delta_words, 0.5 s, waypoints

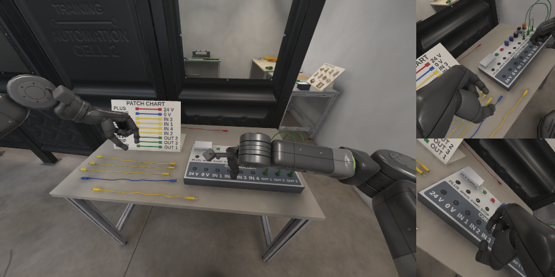R 86 409 337, 0 100 0, -5 0 100, 12, tips 17 28 106, 17 66 108, 6 44 74, -10 40 66, -22 39 59. L -249 283 345, 29 94 -18, -53 0 -85, 12, tips 15 -28 124, 15 -66 125, 6 -44 74, -10 -40 66, -21 -39 60. Base. Head 0 34. Camera 1384, 0 61 79, 100 0 0

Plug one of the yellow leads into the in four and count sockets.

R left 145 down 122 near 13 cw 8 close 1t500500500i500500500m500500500r500500500l500500500 L right 0 tipaway 0 open 1t500500500i500500501m500500500r500500501l500500500 B500500500 E500500
